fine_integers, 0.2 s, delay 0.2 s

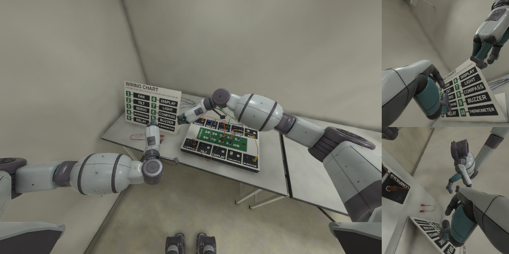R 649 49 196, 50 58 -65, -71 70 7, 6, tips 25 39 133, 26 77 136, 9 54 93. L 555 193 194, 76 21 -62, -60 -16 -79, 6, tips 24 -40 133, 26 -77 135, 9 -54 92. Base. Head 0 51. Camera 133 0 740, 63 0 -78, 0 -100 0
64910,4862,19591,-8657,21550,4937,559,2458,3947,13321,2646,7688,13561,872,5404,9320,55546,19280,19432,-18500,14170,-6819,558,2395,-3979,13336,2633,-7706,13520,860,-5449,9245,0,0,0,2,8879

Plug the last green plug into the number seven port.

67532,1658,19374,-6956,22951,3688,855,2458,3747,13321,2646,7888,13561,872,5408,9334,55547,19281,19426,-18501,14169,-6816,554,2398,-3986,13336,2607,-7753,13518,859,-5452,9258,1,-1,1,-14,8850
